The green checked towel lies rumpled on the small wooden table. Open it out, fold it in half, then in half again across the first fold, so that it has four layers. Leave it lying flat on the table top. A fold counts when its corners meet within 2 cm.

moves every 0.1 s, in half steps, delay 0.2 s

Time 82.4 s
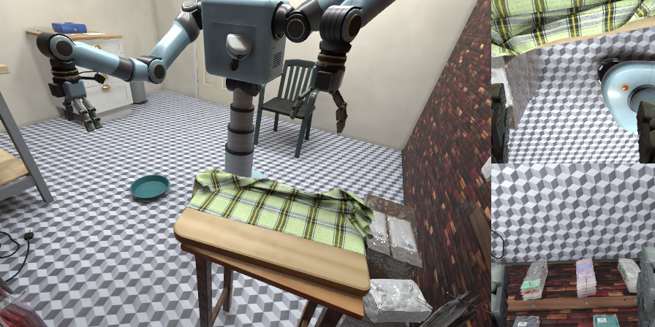C533 R374585425500600500588500452104e411553491 L552560394500600500412500548104e606465441

hold
R500504500 L500504500
R500518500e500520500 L500518500e501520498
R502536501e499542497 L500536500e505542498
R502552501e500554500 L499548502e508556497
R500550500500500500500e498550499 L500548500e506554496
R499544502e499546497 L500544500500500500500e506552496
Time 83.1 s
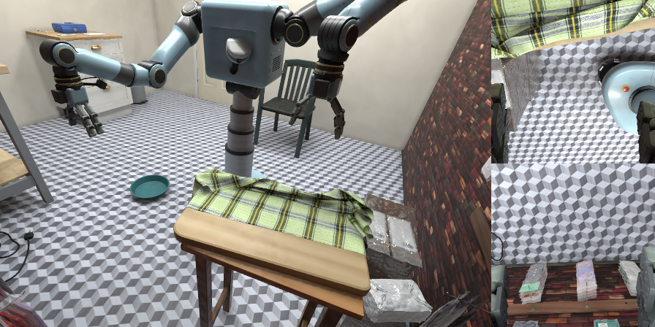C533 R375593424500600500588500452104e411561491 L552567394500600500412500548104e606473440

R500544500e499546497 L499540502e508552497
R500548500503500499500e499546497 L499536502e511554500
R501552503e497548497 L502536501e513558501
R501550503503500499500e499548497 L502532501e514560502
R501534503e498542495 L500520500e516556504
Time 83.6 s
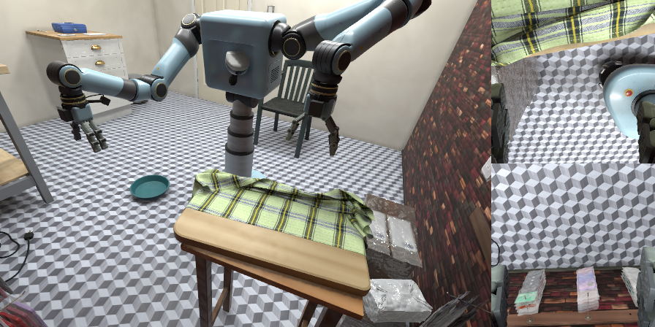C533 R374606425501600501588500452104e411574491 L552578394500600500412500548104e609488439

L499506502
hold
hold
hold
hold
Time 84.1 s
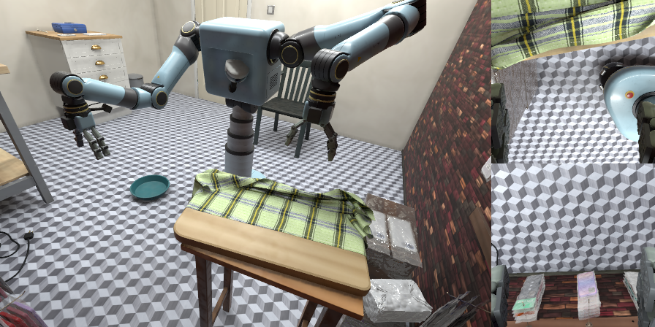C533 R375611425501600502588500452104e411579490 L552581394500600500412500548104e611495440

R535496480480518481495
R568490461462534460490
R580486460476540444500
R576488465499536435491
R556490476515522448500
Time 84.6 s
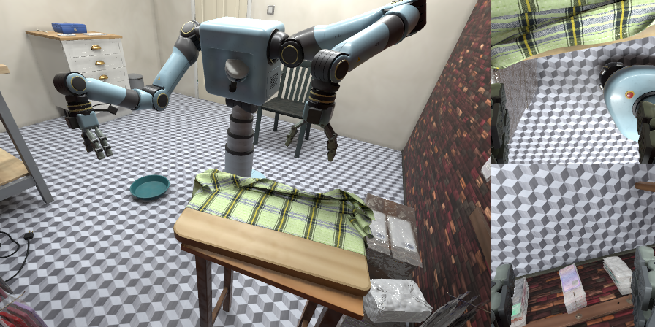C533 R386609419524596483573471438094e410582493 L552581394500600500412500548104e611495440

R535492489524508469500
R526492494527502481500
R523494492529500484500
R523494492529500484500
R528492490525502482496
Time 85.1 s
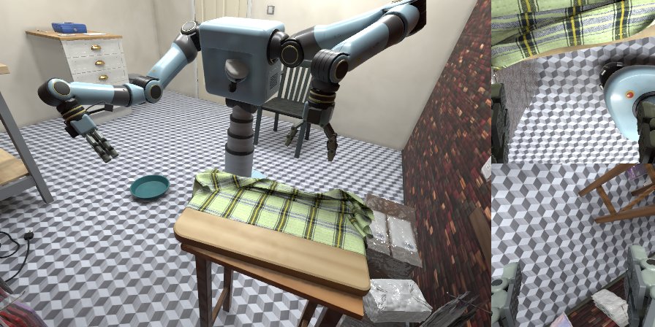C533 R397607414551586499555467424089e406567484 L552581394500600500412500548104e611495440

R545490482517516475500
R559486473513532464491
R564486471512538457500
R546490478508528466500e497482497
R519496491504514484500e496488498
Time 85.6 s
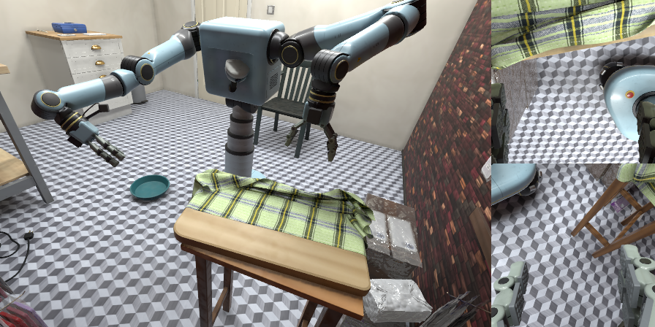C533 R410604409573568501531468410080e405550477 L552581394500600500412500548104e611495440

hold
hold
hold
R502486501495498502481e507554514
R506470507492496503500e514586523
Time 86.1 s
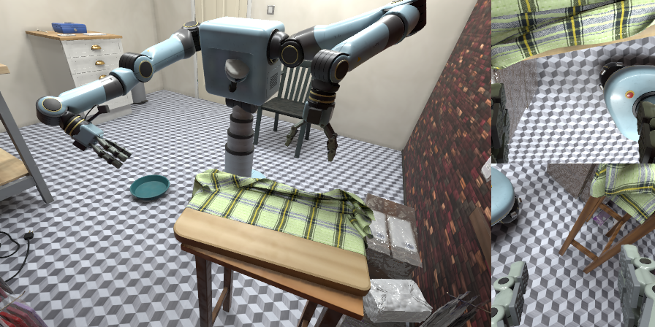C533 R412604407578563498523468408080e404549477 L552581394500600500412500548104e611495440

R508466512494494504500e516566520
R507466509494494504500e511534511
R505476504495496502500
R503488503
hold
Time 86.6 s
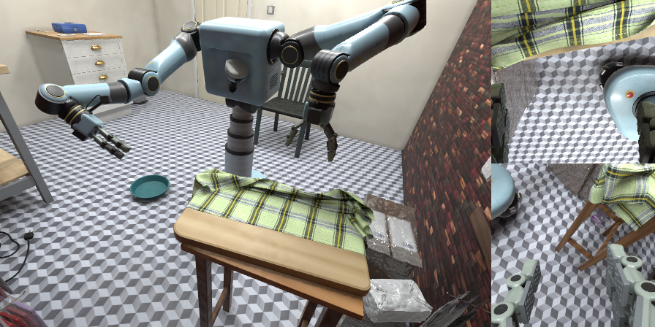C533 R413596409575566497528464411061e408563481 L552581394500600500412500548104e611495440

hold
hold
R505500498499502497500
R535506480501514483500
R567512463505526467500
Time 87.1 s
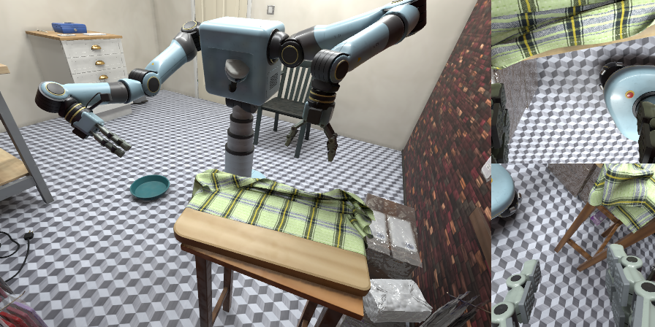C533 R414596409576565496527463411061e408564481 L552581394500600500412500548104e611495440

R579512457508532460500
R574506459510534456500
R564502462512534455500
R557498463515532454500
R549494466517530455500
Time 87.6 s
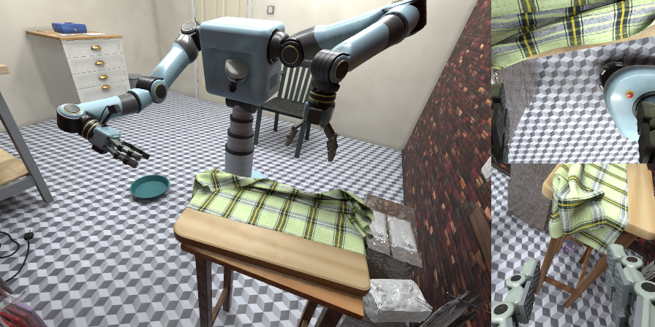C533 R434598397591532475485470406061e414572483 L552581394500600500412500548104e611495440

R543492470518530453500
R536492472519528454500
R528494475520524457500
R515496485512516472500
hold
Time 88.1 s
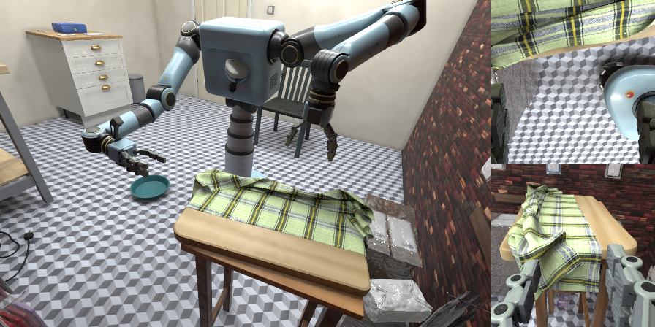C533 R443597389590501456456499410061e421580487 L552581394500600500412500548104e611495440

R500498500
hold
L500500500
R500510500e500512500 L500510500e503516499
R500526500501500498500e502532501 L500526500e507540499
R500544500e502550501 L500540500e510562498
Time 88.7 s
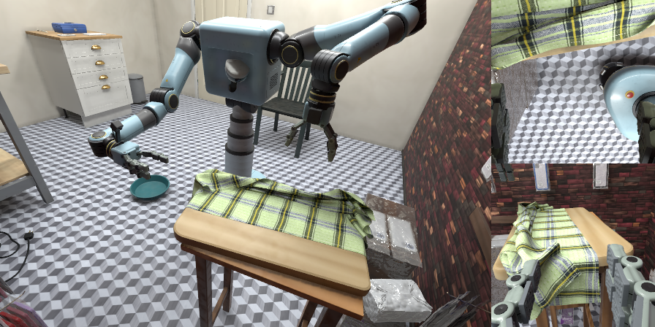C533 R443598389589500455455499411061e422583487 L552583394500600500412500548104e611496440

R500552500e502556501 L500550500e510572496
R502556501e502556501 L499554502e511578494
R502548501500500500500e502556501 L500548500500500500500e514582497
R500540500e504556502 L502540501e516588498
R499536502e504556502 L502538501e520604500
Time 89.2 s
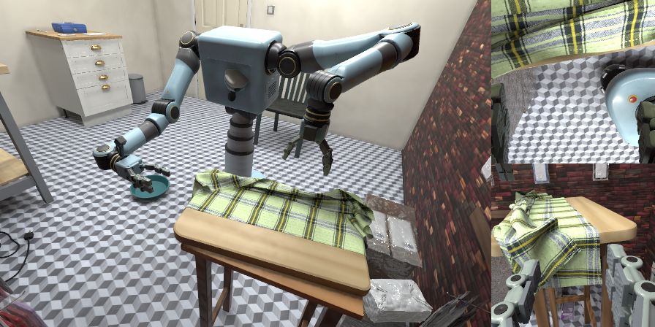C533 R444612389589500455455500411061e423597487 L552596394501600500412500548104e614516439

R500534500e504556502 L500538500e522652500
R500528500e504558502 L497534501e512648496
R500512500499500502500e504544502 L497522501e500582494
Re502518501 L499506502e499522497
hold
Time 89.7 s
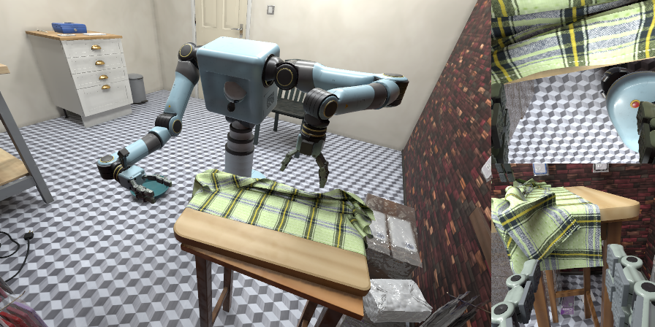C533 R443619389589500455455500411061e424612488 L552604394500600500412500548104e618547438

hold
R500502500
hold
R503498499506500496496 L506494492500488500488e498464499
R509496495517498490500 L518484473499464497500e492414499
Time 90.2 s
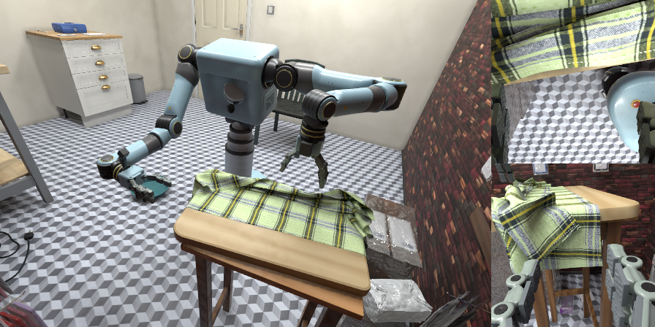C533 R444619389589500455455500411061e424612488 L552604394501600500412500548104e618547438

R515492491525496487493 L525476461499446497480
R517492490530494486500 L527474457499442497500
R518492488530494486497 L530476459500442496483
R518492488530496486500 L536478461500442494500
R518492488531496487500 L542482461501442492481
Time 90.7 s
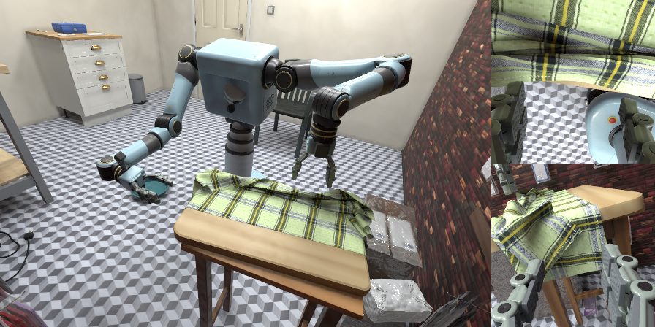C533 R448617386591500459460528413050e424608484 L559598383504600501400504499070e614526437

R520490489531496487500 L549488462502442490500
R521490487532496485496 L554492464503444488482
R521492485534496486500 L559494468505444487500
R521488485534496486500 L563496470506444485482
R521490487534496486500 L565496469506444485500
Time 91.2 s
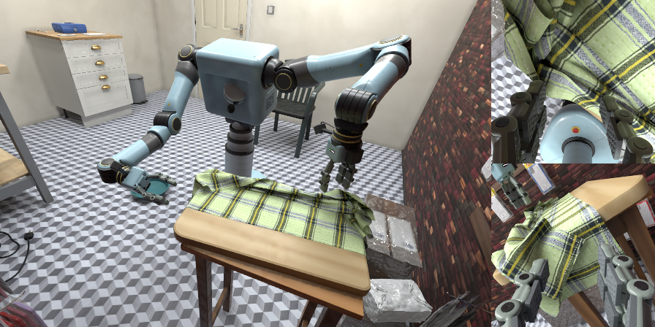C533 R453615383592500462468555423046e425603479 L572596374510599508413513452045e608518434

R517492490526496489500 L549498475505458489500
L522498488502480494500
R500498500503500499497
hold
hold
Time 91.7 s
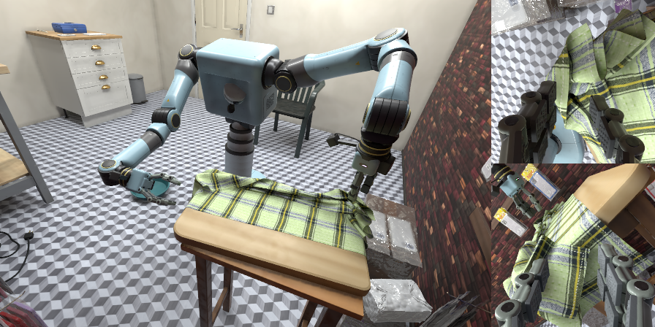C533 R456614380593499464475571434046e426599476 L582595369514598516433521429032e603515431

R500500500
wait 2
L501500503
hold
R506502507507498499513 L499500502500500500497
R513508516519494495500 L499502502500500500497
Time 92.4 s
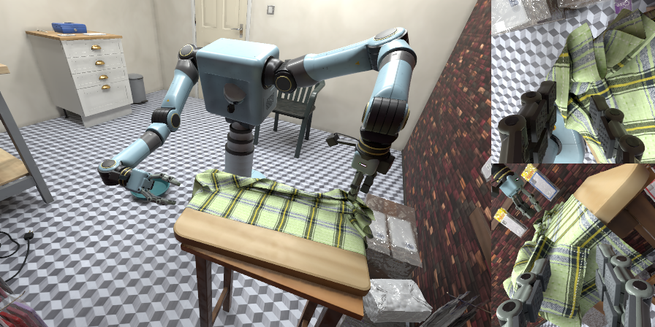C533 R456614380593499464475571434043e426599476 L582595370514598515432521429032e603516431

R519512523527490492524 L501504503
R520512524530488491500 L501504503
R520510524532486492516 L501504503
R520510526532486492500 L499504502
R527512524529488493516 L501508503500500500497
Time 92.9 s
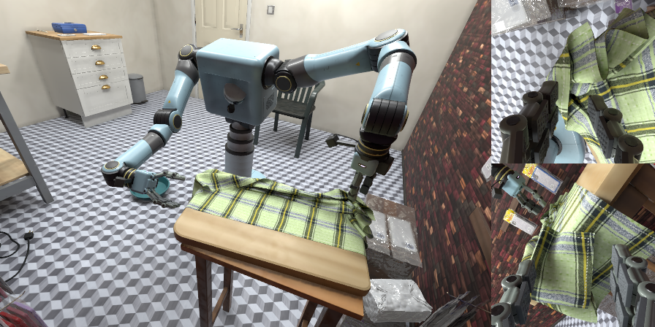C533 R460617386596501473485586452074e427600476 L582596370514598515432521429029e604516431

R535512519527488492500 L500512504
R541504511519488495500 L500518506
R539498499510490498494 L501520509
R529490493503494499474 L501520509
R515482491500500500500 L500518506
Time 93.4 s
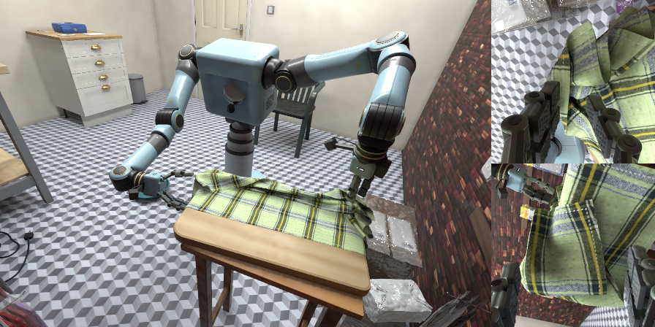C533 R470619389599500483495595470088e430596473 L582601371514598516432521429026e605519431

R500480489499504502490 L500516506
R495480485499506502490 L501514507
R493480475500510500490 L501514507
R492484466500514500490 L500514506
R493490471500512500490 L498512504
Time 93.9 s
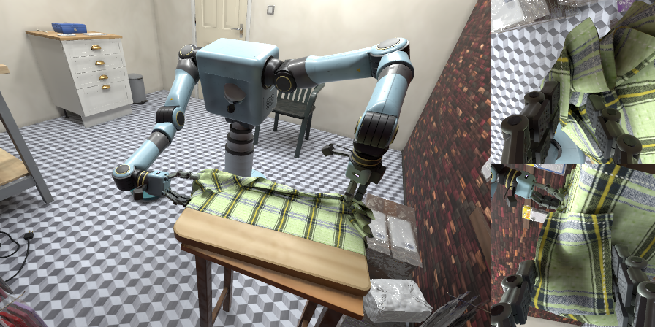C533 R471614385598500479493595470061e431595472 L582605373514598515432521429026e607522431

R495494485500506500490
R499498497500502500490
R500498500498502499490
R500500500498500499490
R500500500500500500490
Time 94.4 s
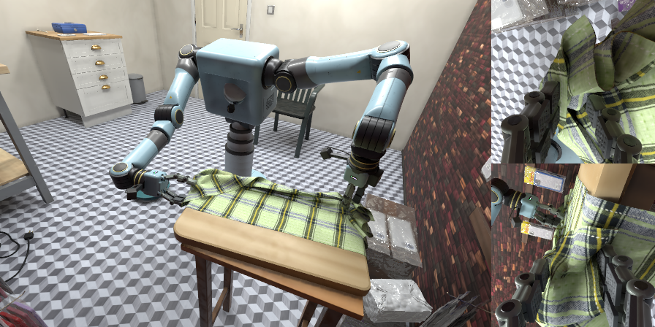C533 R470612381597500474492595470048e431594472 L582607373514598515432521429026e607523431

R499498502500500500490
hold
hold
R500500500500500500497
hold
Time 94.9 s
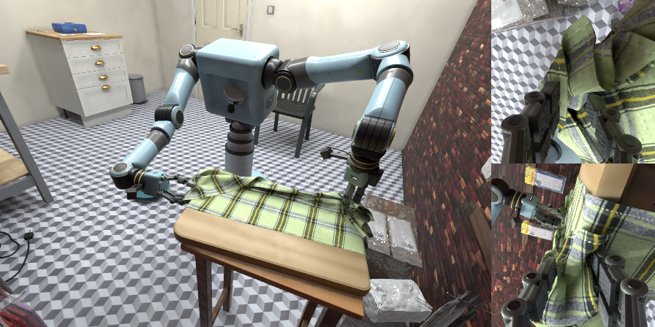C533 R470613381597500474492595470032e431594472 L582607373514598515432521429026e607523431

hold
hold
R505498498500498500500 L501504503
R508496497502496501490 L503510503500500500490
R506496496502498501490 L502508501500500500490
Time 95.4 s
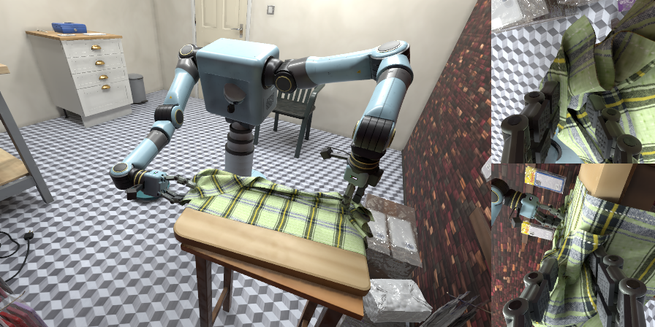C533 R470613380597500475492595470028e430592471 L582608373514598516432521429026e608523431

R504496500500498500490 L502502501500500500490
R504498502500500500490 L501500503500500500492
R504498502500500500493 L501500503500500500493
L500498500
hold
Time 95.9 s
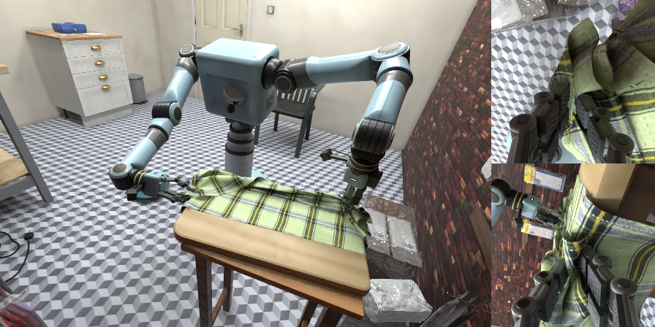C533 R470612380597501475492595471005e430590469 L583608374514598516432521429005e608524431

R504498502
hold
L502500501498500499490
hold
L499500502500500500500
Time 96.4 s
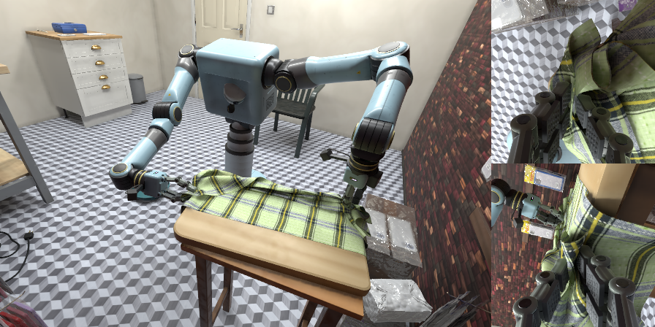C533 R470612380597501475492595471005e430590470 L583608373514598515432521429004e608524431

hold
hold
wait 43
R499472508487492501500 L505478498497494501500
R493446517473486502500 L508454497494488504500
R489436521470486505500 L507442499493486506500
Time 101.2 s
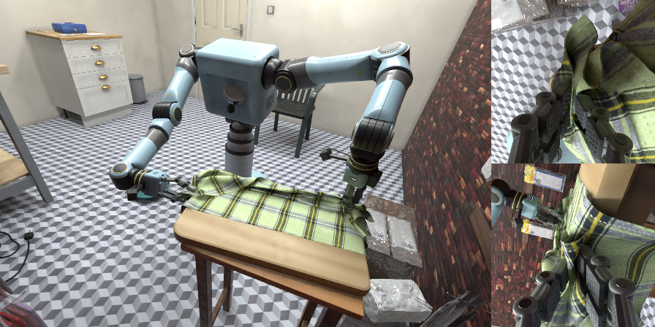C533 R470612380597500476492595470005e429589469 L583608373514598515433521429004e609525432

R488438523471486503500 L507444499496486505500
R488438523471486503500 L508444497497488503500
R491436522469488502495 L508444497494488504500
R493436523469488502500 L507442499492486503500
R496436524468486499500 L507442499494486504500
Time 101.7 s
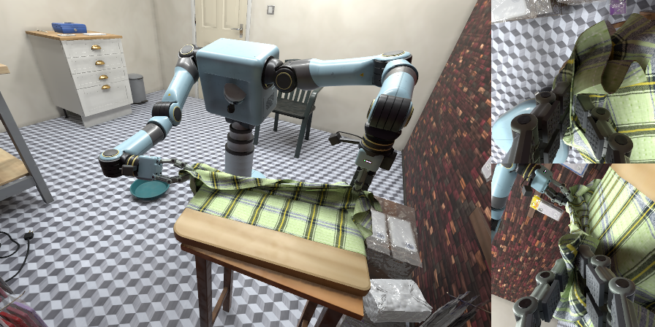C533 R468595386599499489494582444004e429590470 L585593372508599511441514420004e615530438

R497434523468486499500 L508442497494486504500
R499436523468484499500 L508442497492486503500
R501436524466484499500 L508442497492488503500
R501438524466484499500 L507442499492488503500
R500436522467486497500 L505444498492488503500
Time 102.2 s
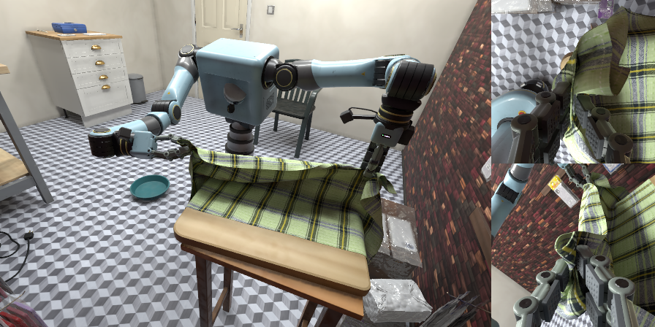C533 R467576392600498503504559419004e429585468 L587576371502600504452505412004e617529441

R500436522467490495500 L508444497492486503500
R500436522467494495500 L508442497492486503500
R500438522467496495500 L508442497492488503500
R500438522467500497500 L508442497492488503500
R498442521470502500500 L507446494492488503500
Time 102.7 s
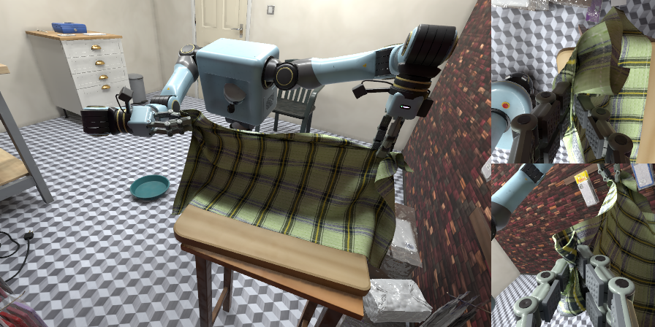C533 R467561398599498512511534407004e430582466 L588562370499600498462497408004e616521445

R498462514482502501500 L505466498495492502500
R498486506494500500500 L503488499
L503500497
hold
hold
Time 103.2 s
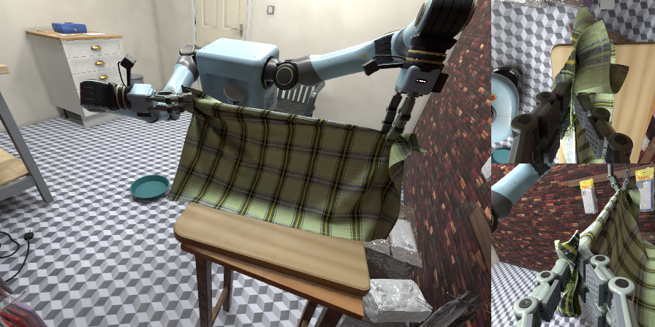C533 R468551401599500511511517402004e430582466 L589553370497600493468493405004e615516446

hold
hold
hold
hold
hold
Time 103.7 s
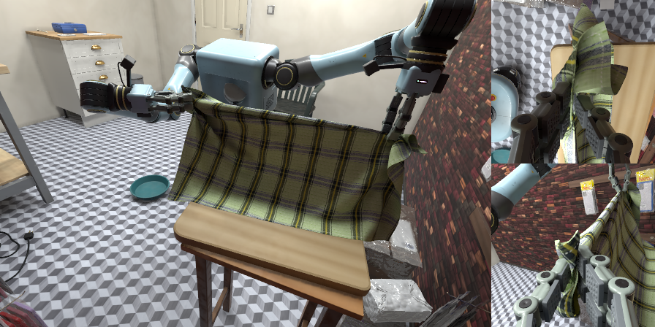C533 R468551401599500511511517402004e430582466 L589553370497600493468493405004e615516446

hold
hold
hold
hold
hold
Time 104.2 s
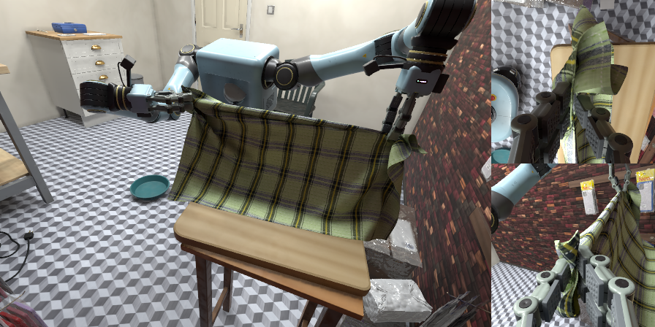C533 R468551401599500511511517402004e430582466 L589553370497600493468493405004e615516446

hold
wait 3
R493464512496500505500 L496478514501498498500
R492426525491502507500 L492456525
R491408533487504510500 L489444532499498497500
R491410531489508506500 L489446530
